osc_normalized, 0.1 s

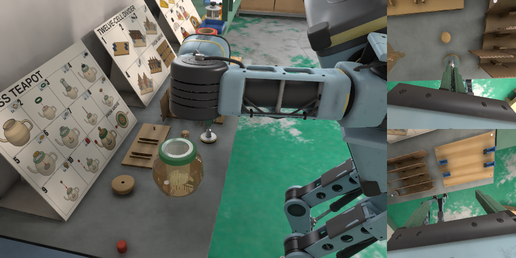R 434 -342 1073, 0 0 -100, 0 -100 0, 110. L 420 40 870, 0 0 -100, -27 -96 0, 5. Base. Camera 283 830 1409, 19 -79 -58, -97 -23 0

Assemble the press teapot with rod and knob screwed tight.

[0.000, 0.000, 0.000, 0.000, 0.000, 0.000, -1.00, 0.000, 0.000, 0.030, 0.000, 0.000, 0.000, 1.00, 0.000, 0.000, 0.000]
